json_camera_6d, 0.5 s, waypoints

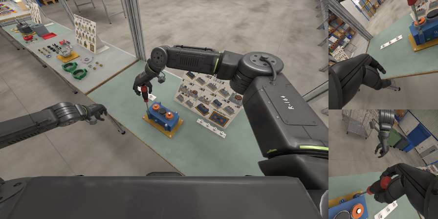R -99 -85 546, 2 56 83, -100 6 -1, 38, tips 12 14 104, 21 65 106, 5 64 105, -8 35 55, -18 32 49. L -322 38 588, 0 56 83, -17 82 -55, 10, tips 13 -24 105, 13 -56 106, 5 -37 62, -9 -34 55, -18 -33 50. Base. Head 0 56. Camera 1552, 0 -56 -83
{"right": {"position": [-0.099, -0.085, 0.546], "rotation": [0.055, 0.829, -0.556, -0.998, 0.058, -0.012], "gripper": 0.038, "thumb": [0.012, 0.014, 0.104], "index": [0.021, 0.065, 0.106], "middle": [0.005, 0.064, 0.105], "ring": [-0.008, 0.035, 0.055], "little": [-0.018, 0.032, 0.049]}, "left": {"position": [-0.322, 0.038, 0.588], "rotation": [0.986, 0.141, -0.093, -0.169, 0.817, -0.552], "gripper": 0.010, "thumb": [0.013, -0.024, 0.105], "index": [0.013, -0.056, 0.106], "middle": [0.005, -0.037, 0.062], "ring": [-0.009, -0.034, 0.055], "little": [-0.018, -0.033, 0.050]}, "base": [0.000, 0.000, 0.000], "head": [0.000, 0.976]}

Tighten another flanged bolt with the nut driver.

{"right": {"position": [-0.102, -0.084, 0.545], "rotation": [0.637, 0.639, -0.430, -0.771, 0.527, -0.358], "gripper": 0.028, "thumb": [0.013, 0.017, 0.104], "index": [0.020, 0.060, 0.105], "middle": [0.005, 0.058, 0.105], "ring": [-0.008, 0.034, 0.056], "little": [-0.018, 0.032, 0.049]}, "left": {"position": [-0.322, 0.038, 0.588], "rotation": [0.983, 0.150, -0.106, -0.184, 0.816, -0.548], "gripper": 0.011, "thumb": [0.013, -0.023, 0.105], "index": [0.013, -0.055, 0.106], "middle": [0.005, -0.036, 0.062], "ring": [-0.009, -0.034, 0.055], "little": [-0.018, -0.033, 0.050]}, "base": [0.000, 0.000, 0.001], "head": [-0.002, 0.976]}
